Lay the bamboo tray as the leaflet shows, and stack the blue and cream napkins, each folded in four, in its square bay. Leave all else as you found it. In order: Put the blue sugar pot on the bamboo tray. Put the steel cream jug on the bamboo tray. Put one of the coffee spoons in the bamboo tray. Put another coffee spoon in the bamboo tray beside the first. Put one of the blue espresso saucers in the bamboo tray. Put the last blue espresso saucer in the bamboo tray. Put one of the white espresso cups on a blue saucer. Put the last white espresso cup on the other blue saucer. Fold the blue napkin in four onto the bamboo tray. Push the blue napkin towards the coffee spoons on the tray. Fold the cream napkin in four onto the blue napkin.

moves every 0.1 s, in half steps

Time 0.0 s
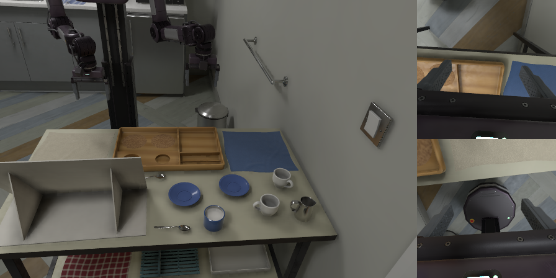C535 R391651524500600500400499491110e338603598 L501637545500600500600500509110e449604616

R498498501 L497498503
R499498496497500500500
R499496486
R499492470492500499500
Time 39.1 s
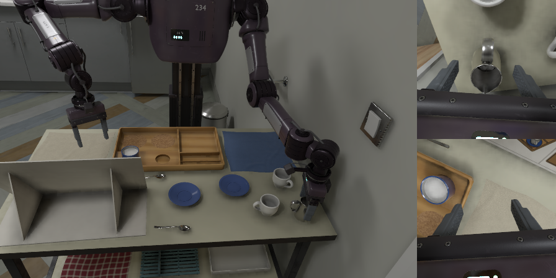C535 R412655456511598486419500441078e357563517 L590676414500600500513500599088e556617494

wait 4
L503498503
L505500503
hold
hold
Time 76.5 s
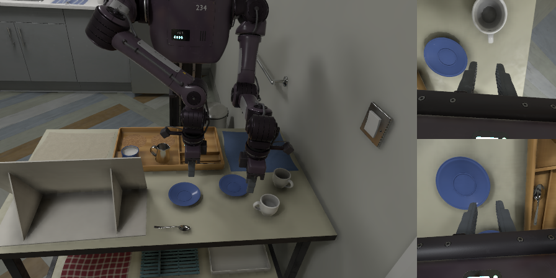C535 R497668439499600501494499600030e437557454 L543658416500600501496501400030e542625504

R472490427500504500500
R474494426500506500500
R477496426
R479500427498504501500
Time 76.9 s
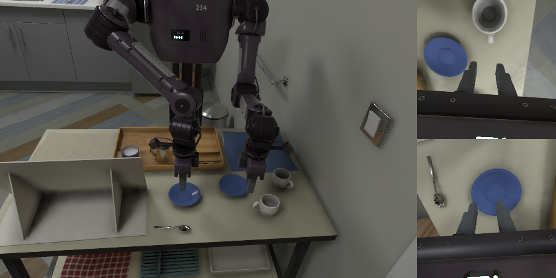C535 R490666420499600501497499600030e436557454 L543658416500600501496501400030e542625504

R482500427498504501500
R483498429499504498500
R483500431499504498500e535534505
R483504437498504501500e547548511
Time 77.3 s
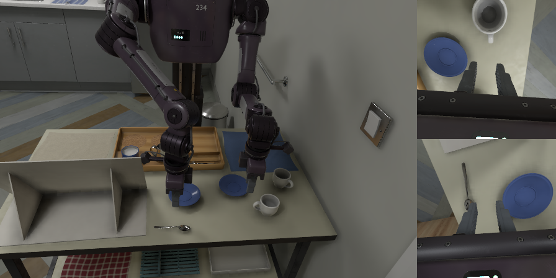C535 R487667403500600501501499600030e442561455 L543658416500600501496501400030e542625504

R484504449498504501500e554550513
R489500460500504500500e556542519
R494498474e552532520
R496494485e538526515
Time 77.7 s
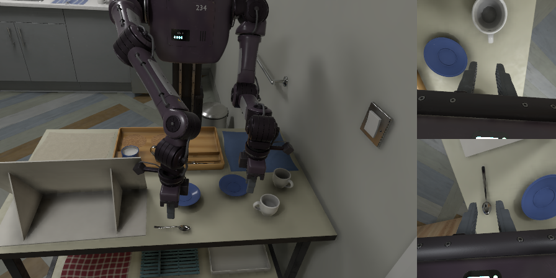C535 R485668394499600501503499600030e453569458 L543658416500600501496501400030e542625504

R496496495
hold
hold
hold
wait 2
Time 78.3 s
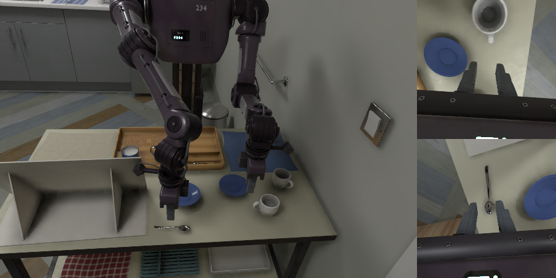C535 R485668393499600501503499600030e455571459 L543658416500600501496501400030e542625504

R494498512
R493496513
hold
hold
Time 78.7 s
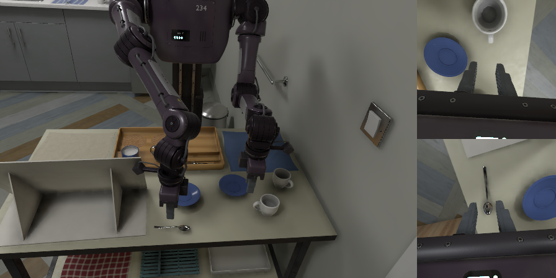C535 R485667394499600501503499600030e453570458 L543658416500600501496501400030e542625504

hold
R498498507
R498506507 L500506503
R496520508e505528503 L500522503e501516494
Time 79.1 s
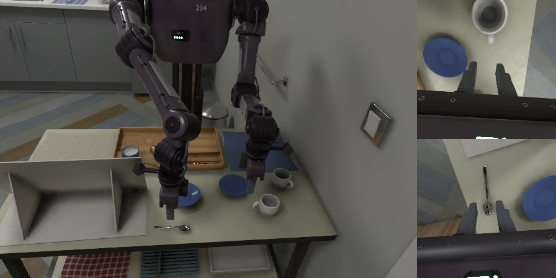C535 R485668394499600501503499600030e454570458 L543659416500600501496501400030e542625504

R496536508e501542502 L500536503e501534494
R495544504e508552504 L498544501e501540494
R497544503e512552506 L497544500e501538494
R498538507e505548503 L498538501e501538494
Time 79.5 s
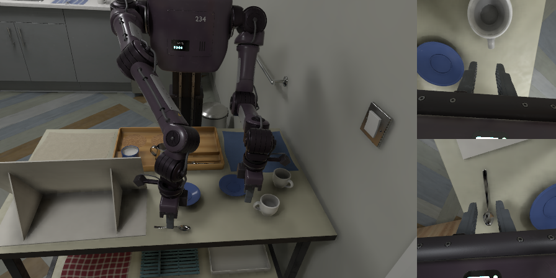C535 R485679394499600501503499600030e454580458 L542670416500600501496501400030e542634504

R496522508e499536498 L500524503e501532492
R497506505
hold
hold
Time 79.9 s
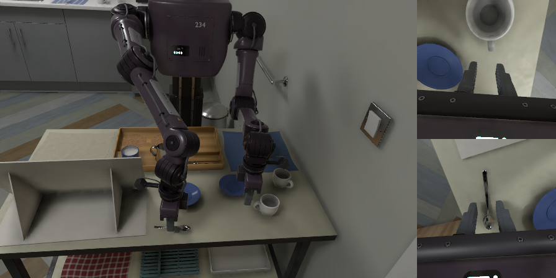C535 R485681394499600501503499600030e453583458 L543672416500600501496501400030e542639504

hold
hold
hold
R495502507
R495506509
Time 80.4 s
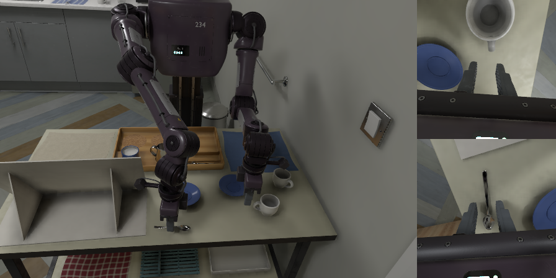C535 R485682394499600501503499600030e454584458 L543672416500600501496501400030e542639504

R495508509
R492508506
R493506508
R495506507
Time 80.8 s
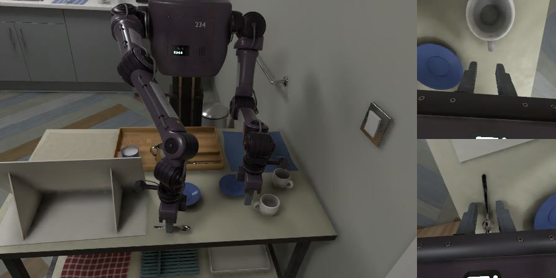C535 R484684395499600501503499600030e453585458 L543672416500600501496501400030e542639504

R495506507
R498504507
R497502505
R498502507
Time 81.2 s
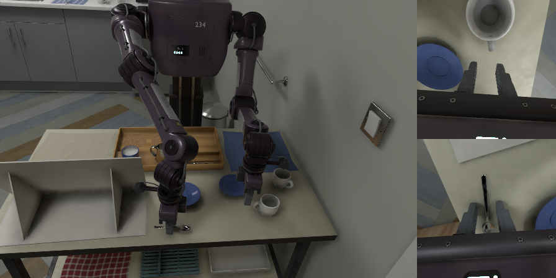C535 R484685395499600501503499600030e454586459 L543672416500600501496501400030e542639504

R496502508
R496502508
R495502507
R495502507
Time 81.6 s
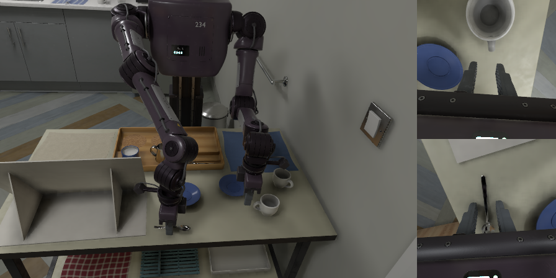C535 R484686395499600501503499600029e455587459 L543672416500600501496501400030e542639504

R498496507
hold
hold
R495498507
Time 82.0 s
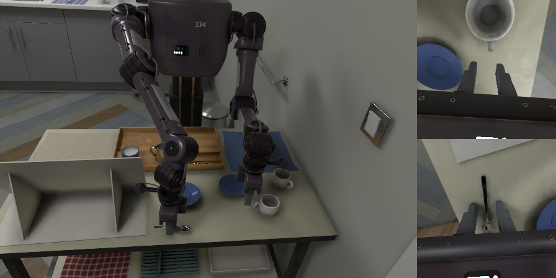C535 R484686395499600501503499600030e455587459 L543672416500600501496501400030e542639504

hold
hold
R498496507500500500494
hold
R495498507
